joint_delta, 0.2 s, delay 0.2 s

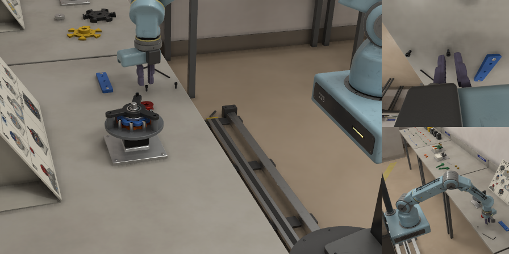R joints 37 55 20 89 -37 48 -119, 582 -245 34, 0 0 -100, 99 17 0, 16. Torso joints 531. Base. Camera 921 1213 743, -26 -83 -49, -96 29 2

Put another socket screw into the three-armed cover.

R499508497501499489505500 B500500500
